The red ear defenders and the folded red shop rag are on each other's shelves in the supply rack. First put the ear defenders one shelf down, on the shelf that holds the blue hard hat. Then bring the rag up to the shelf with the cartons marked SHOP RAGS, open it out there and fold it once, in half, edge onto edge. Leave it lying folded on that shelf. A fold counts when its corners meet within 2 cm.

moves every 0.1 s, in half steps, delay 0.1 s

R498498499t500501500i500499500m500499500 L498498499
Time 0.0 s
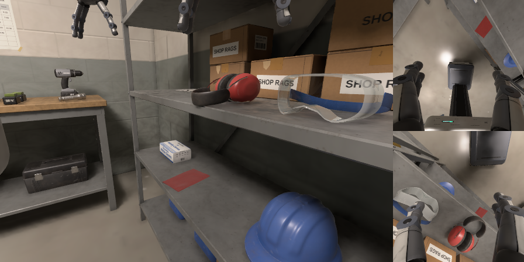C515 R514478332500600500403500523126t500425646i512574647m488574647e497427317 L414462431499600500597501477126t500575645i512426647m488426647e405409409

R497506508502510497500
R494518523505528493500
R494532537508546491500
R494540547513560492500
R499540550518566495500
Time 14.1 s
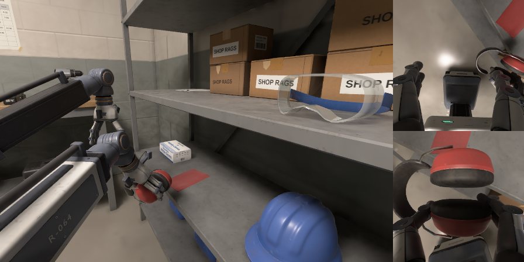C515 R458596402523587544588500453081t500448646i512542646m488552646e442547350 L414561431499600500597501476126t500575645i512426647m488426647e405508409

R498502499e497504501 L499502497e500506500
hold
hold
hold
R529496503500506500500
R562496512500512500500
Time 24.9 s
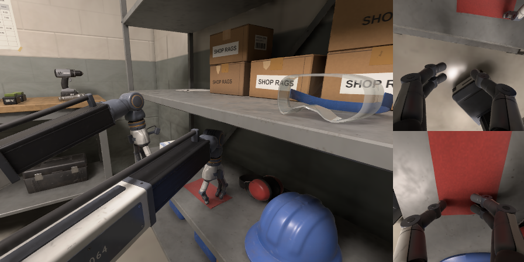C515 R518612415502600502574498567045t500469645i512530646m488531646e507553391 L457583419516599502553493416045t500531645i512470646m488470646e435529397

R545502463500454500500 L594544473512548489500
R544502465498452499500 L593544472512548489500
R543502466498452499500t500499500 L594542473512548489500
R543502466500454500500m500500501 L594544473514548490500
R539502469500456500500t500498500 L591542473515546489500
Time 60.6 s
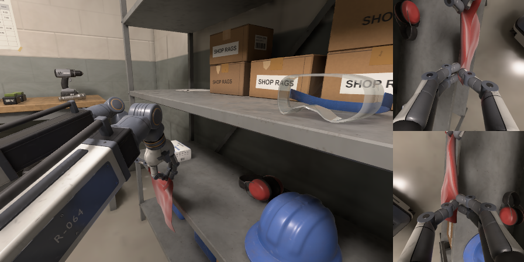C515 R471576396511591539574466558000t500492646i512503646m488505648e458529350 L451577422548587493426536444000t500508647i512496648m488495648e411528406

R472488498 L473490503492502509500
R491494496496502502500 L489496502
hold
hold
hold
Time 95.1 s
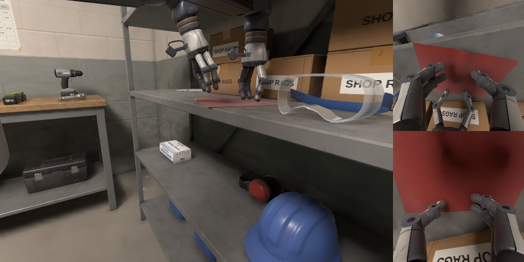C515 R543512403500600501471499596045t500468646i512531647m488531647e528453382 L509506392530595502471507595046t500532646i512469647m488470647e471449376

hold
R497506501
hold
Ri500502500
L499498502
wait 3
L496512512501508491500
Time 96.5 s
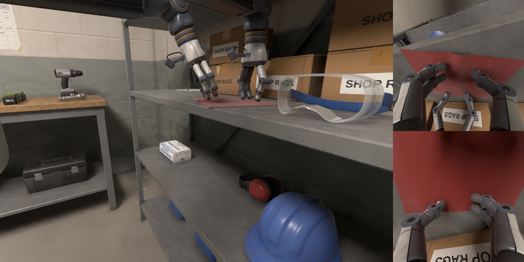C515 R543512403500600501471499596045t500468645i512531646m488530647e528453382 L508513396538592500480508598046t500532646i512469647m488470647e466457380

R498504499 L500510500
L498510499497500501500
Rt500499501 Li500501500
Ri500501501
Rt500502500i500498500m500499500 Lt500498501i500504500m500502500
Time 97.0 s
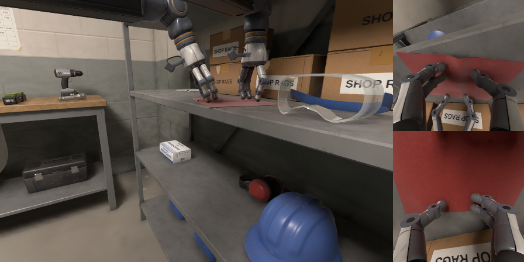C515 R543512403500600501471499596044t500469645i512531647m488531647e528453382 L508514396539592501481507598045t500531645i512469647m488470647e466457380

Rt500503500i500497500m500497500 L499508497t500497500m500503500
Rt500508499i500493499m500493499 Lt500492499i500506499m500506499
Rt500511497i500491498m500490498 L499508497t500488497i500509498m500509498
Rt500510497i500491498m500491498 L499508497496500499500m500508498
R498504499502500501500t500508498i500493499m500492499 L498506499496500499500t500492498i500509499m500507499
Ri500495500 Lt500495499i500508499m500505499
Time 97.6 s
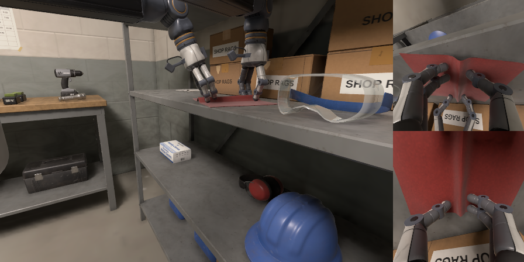C515 R543513403500600501471499596023t500480642i512521645m488521645e528454382 L508514396539592499481509598026t500520643i512475645m488479645e465457380

Rt500504500i500495500m500495500 L496504502497500501500t500496500i500508500m500504500
Rt500504500i500496500m500496500 Lt500496500i500507500m500504500
Rt500504500i500496500m500496500 L499504502497498501500t500496500i500506500m500504500
Rt500504500i500496500m500496500 L499504502496498499500t500496500i500507500m500504500
Rt500503500i500496500m500496500 L498504503496500499500i500507499m500504499
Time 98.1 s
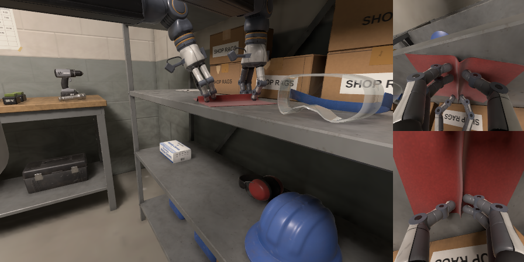C515 R543513403500600502471498596010t500487642i512515644m488514644e528454382 L508514396539592496480513597013t500513642i512482645m488485644e466458382

Rt500503500i500496500m500496500 L496504502496500499500t500497499i500506499m500504499
Rt500503500i500496500 L497504501496500499500t500497499i500506499
Rt500504500m500497500 Lm500503500
Rt500504499i500496499m500497499 L497502501498500499500t500498500i500504500
Rt500504499m500496499 Lt500498500i500504500m500502500
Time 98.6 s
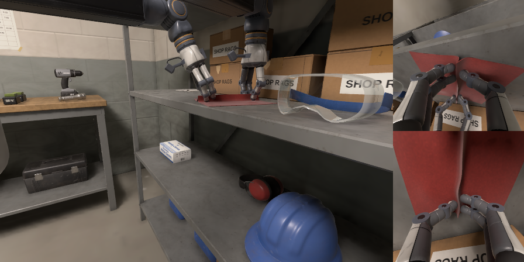C515 R543513403500600502471498596002t500491642i512510644m488510644e528454382 L508514396540591492481516597004t500509641i512487644m488490644e465458384

Ri500496499 Lt500498500i500504500m500502500
Ri500497500m500497500 Lt500497500i500505500
Rt500503499i500497500m500497500 Lm500503500
Lt500496499i500505499
Ri500497499m500497499 Lm500504499
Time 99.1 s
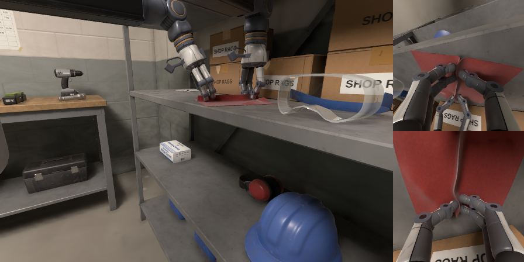C515 R543513403500600502471498596000t500493642i512508644m488507644e528454382 L508514396540591492481517597002t500509643i512489645m488491645e465458384

Rt500504499i500496499m500497499 Li500506499m500505499
Lt500496498
R499498497 L498502499502500501500t500495498
R499484497506500502500m500496499 L497488501510500502500
R498468499517500504500 L497472501518500505500m500505498
R498458499521500505500t500504498i500496499 L497458498521500505500t500496499m500503499
R499458497520500502500t500505498m500496499 L497458498519500504500t500499500i500502500m500501500
R498472499513500502500 L497474498513500502500i500501500m500499500
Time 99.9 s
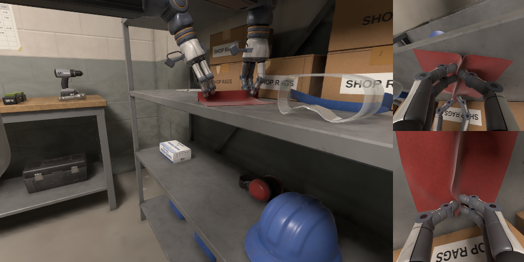C515 R543507403497599513471487595000t500493643i512507645m488507645e529448375 L508508396537593503480505598000t500508643i512490645m488492645e466451378

Lt500499500m500501500
Rm500495498
hold
Li500502500
hold
L497496498
hold
Lm500502499
hold
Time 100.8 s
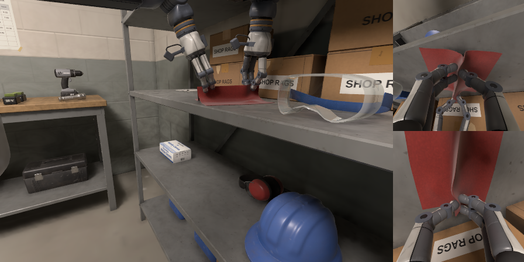C515 R543505404496599517471483594000t500493643i512507645m488507645e529448374 L508506396537593507480501598001t500509644i512491646m488492646e466451377

hold
R498484499516500501500 L496482499513500502500
R496468502531500504500 L494468501528500505500
R494454505543500508500 L492454504540500509500
R490448515551500511500i500496498 L491448513546500510500
R487442525552498512500 L488440524551496511500
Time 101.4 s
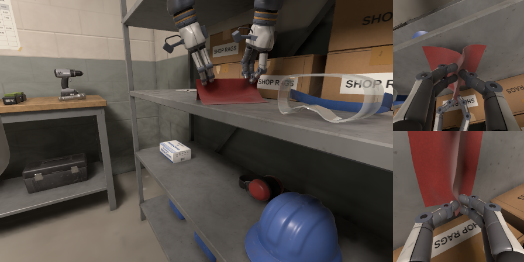C515 R542498405492592539472460588000t500493643i512507645m488507645e530446365 L507500398533591526481479596001t500509644i512491646m488492646e466447369

R484438537551494511500 L484438533551492511500t500497499i500502499
R481446552542494510500 L479446544545492509500t500496499i500503499m500503499
R475460563531496507500 L477458554534494507500t500495498i500504498
R473474571521496505500 L473474564524498504500t500494497i500505498m500505498
R471486570513498502500 L470486567515500503500t500495498i500504499m500504499
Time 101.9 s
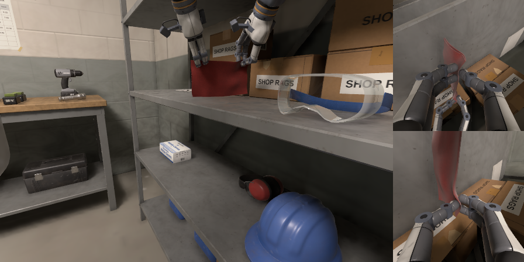C515 R537485421482570570474428565000t500493643i512507645m488507645e530446361 L502486412523576561481442579000t500509644i512491646m488492646e467442361

R477502550504500501500 L476502552t500498499i500502499m500502499
R486514524496500499500 L487514525496500499500
R501528488485500497500 L498528489483500496500i500502499
R510538461476500493500 L507540461476500493500
R513542446471500492500 L513544446471500492500
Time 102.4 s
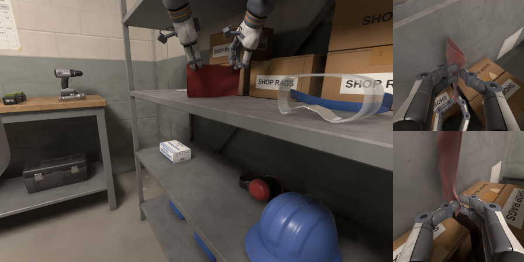C515 R535491425484575564473434570000t500493643i512508645m488507645e528448367 L500492416525580555480449583000t500509644i512491646m488492646e464445367

R514540444471500492500 L516542443471500492500t500496499i500503499m500503499
R514540444474500492500 L514540444475500495500i500504499
R513538446477500494500 L515540447479500495500t500494498m500504499
R514536449481500496500 L514536449482500495500t500498499i500503499m500502499
R514532451483500496500 L513532450482500495500
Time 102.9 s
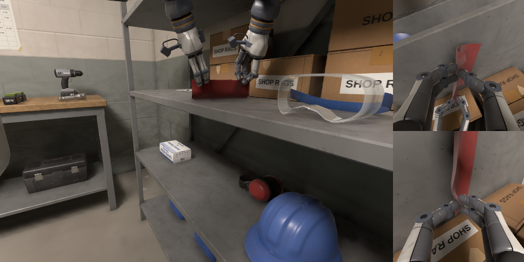C515 R539502410488588546470453583000t500493643i512507645m488507645e529451364 L504504401529588537477469592000t500508644i512490646m488492646e466451364

R510528454483500496500 L510528454482500495500
R511522456482500495500 L510524458483500496500
R510518461483500496500 L510520461483502496500
R508516464485500497500 L510516465485502497500
R504508476490500498500 L503508478491500499500
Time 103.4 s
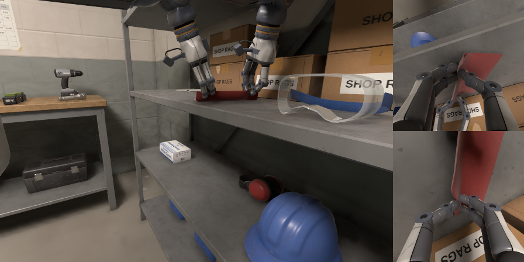C515 R543509399492594533468466589000t500493643i512507645m488507645e530454361 L508511390533592524477484596000t500509644i512491646m488492646e467455362

hold
L497498498498500499500
R497498501
hold
L498496499
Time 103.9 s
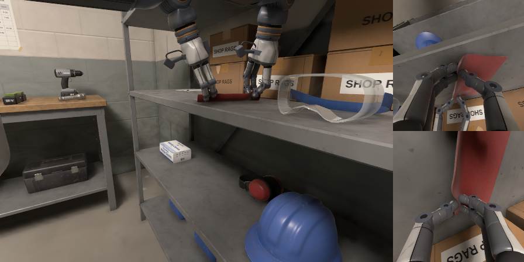C515 R543510398492595531468468589000t500493643i512507645m488507645e531454361 L508511389533592522476486596000t500509644i512491646m488492646e467455362

hold
Rt500504499i500497499m500497499 Lt500499500i500502499m500501500
Rt500496501i500504501m500504501 Lt500505501i500496500m500496501
Rt500488502i500511501m500511501 Lt500511501i500490500m500490501
Rt500485502i500513501m500513501 Lt500513501i500489501m500488501
Ri500510501 Lm500491500
Li500496500
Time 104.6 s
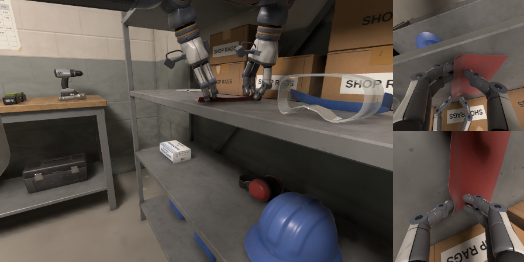C515 R543510398492595531468468589022t500480645i512519646m488519646e531454361 L508511389533592522476486596023t500521646i512481647m488481647e467455362

hold
hold
R498490492498500499500 L500492490498500499500
R503480478492500497500 L503482475492500497500
R507470466490500498500 L505470465490500498500
R508462457492502497500 L507464461491502499500
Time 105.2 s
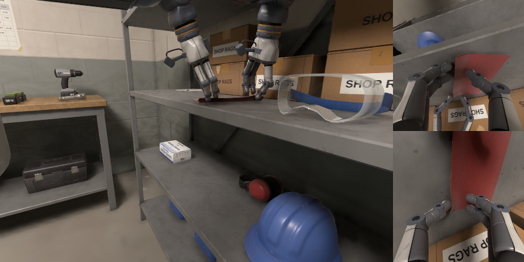C515 R544509396493596529468471590026t500478645i512521646m488521646e530452361 L509510387534592520476488596026t500522646i512479646m488479646e467454361

R509460455501506498500 L508462464496506499500
R507464459508510498500 L505462472500508500500
R503472471510508500500 L501472481500508500500
R499484487
L498494499501502498500
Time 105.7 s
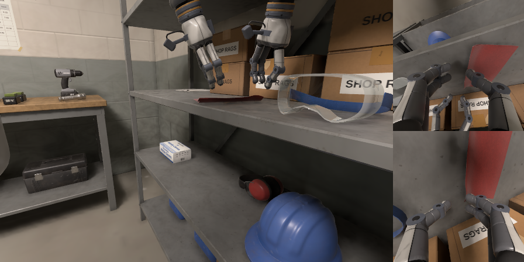C515 R546500386495595531472469591026t500478645i512521646m488521646e530445350 L511501379535593515481492598026t500522646i512479646m488479646e468447357

R498498499
hold
R484498491498500499500 L487494505499500502500
R461496483496502499500 L467490519498498506500
R435496474492502497500 L447486531496496509500
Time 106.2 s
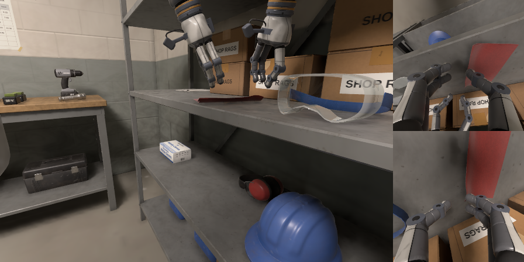C515 R545500385496595531472469591026t500478645i512521646m488521646e530446350 L510501380535593515482492598026t500522646i512479646m488479646e467446357

R418494467489500495500 L432484538494494513500
R411492463487500494500 L425484545494494513500
R410490462486500495500 L424484547494496513500
R410488462485500494500 L424482547494496513500
R410484462483500496500 L425482545494494515500
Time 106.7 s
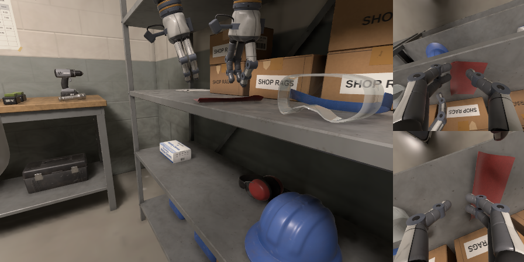C515 R523499376500598520472481594026t500478645i512521646m488521646e504444344 L491498391524597511478495597026t500522646i512479646m488479646e456441371

R411480463482500497500 L425484545494494515500
R413476464481500499500 L425484545494494515500
R421472470482500502500 L431484543495494514500
R437474475483500503500 L446486533496496509500
R460480484488500504500 L464490521498498506500
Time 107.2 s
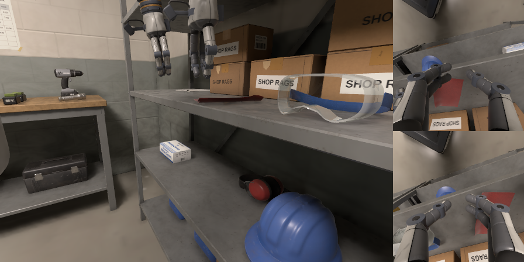C515 R501494366502600505472496596026t500478645i512521646m488521646e486439343 L472494403511599506473497596026t500522646i512479646m488479646e447437382

R481490492
hold
L499498497
hold
hold
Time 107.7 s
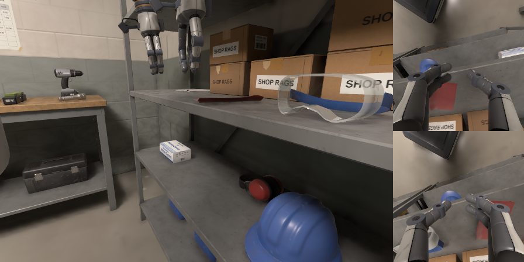C515 R498492365501600501472500596026t500478645i512521646m488521646e484438344 L469493405509599506473497596026t500522646i512479646m488479646e446436383

R498496499 L498498499
hold
hold
hold
hold
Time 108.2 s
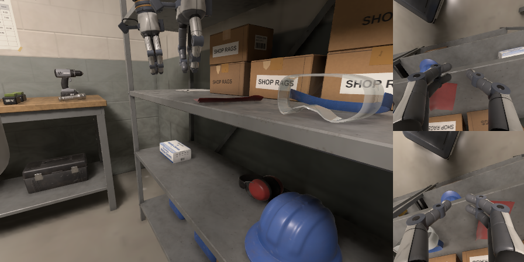C515 R498492365501600501472500596026t500478645i512521646m488521646e485438344 L469493405509599506473497596026t500522646i512479646m488479646e446436383

hold
hold
hold
hold
hold
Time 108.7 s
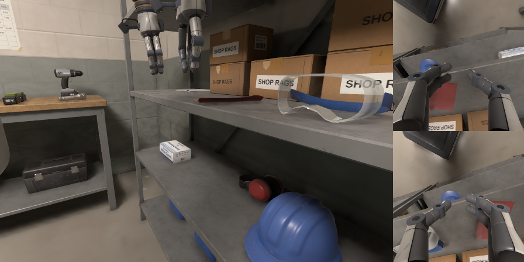C515 R498492365501600501472500596026t500478645i512521646m488521646e485438344 L469493405509599506473497596026t500522646i512479646m488479646e446436383

done
